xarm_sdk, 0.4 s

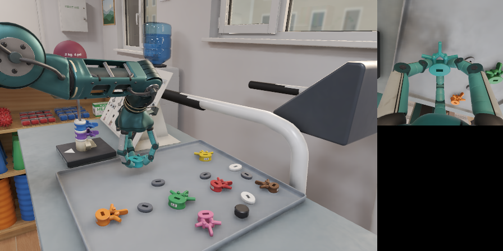R 533 169 914, 0 0 -100, -4 -100 0, 33, tips 0 -27 153, 22 13 153, -19 11 152. Base. Camera 272 -439 1231, 55 77 -31, 82 -57 4
arm.set_servo_cartesian([532.7, 168.8, 914.5, -180.0, -0.3, -2.5])
arm.set_gripper_position(190)
arm.move_thumb(0.0, -27.3, 152.5)
arm.move_index(22.1, 12.7, 152.9)
arm.move_middle(-18.9, 10.9, 152.2)
base.move(0.0, 0.0, 0.0)

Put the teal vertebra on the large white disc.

arm.set_servo_cartesian([525.1, 186.9, 996.2, -179.8, 0.0, -4.2])
arm.set_gripper_position(106)
arm.move_thumb(0.0, -21.3, 150.5)
arm.move_index(15.3, 7.9, 150.1)
arm.move_middle(-13.2, 7.1, 149.5)
